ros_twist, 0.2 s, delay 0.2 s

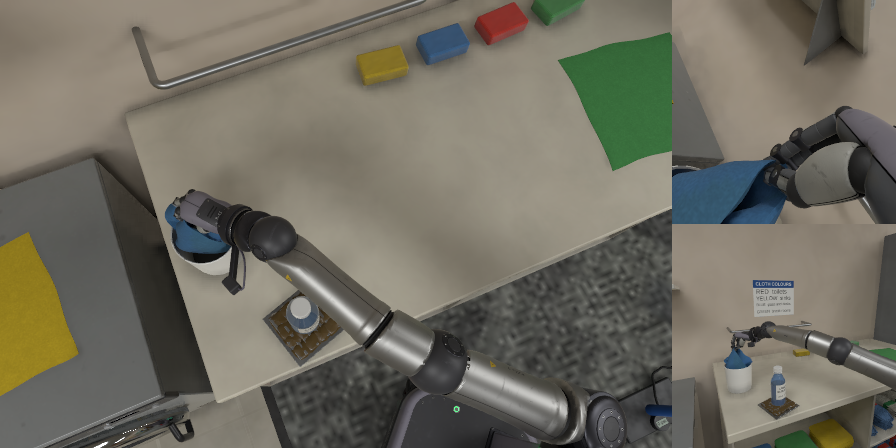R 790 -218 1093, 51 -5 -86, 85 -9 51, 0, tips 12 38 103, 19 44 105, 5 45 105, -11 38 103. Camera 460 -53 1877, 11 -30 -95, -93 -38 1

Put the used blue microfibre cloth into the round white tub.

twist: {linear: {x: -0.038, y: 0.024, z: -0.036}, angular: {x: 0.04, y: 0.28, z: 0.04}}
gripper: {position: 0.000}
thumb: {thumb_x: 0.000, thumb_y: 0.000, thumb_z: 0.000}
index: {index_x: 0.000, index_y: 0.000, index_z: 0.000}
middle: {middle_x: 0.000, middle_y: 0.000, middle_z: 0.000}
ring: {ring_x: 0.000, ring_y: 0.000, ring_z: 0.000}
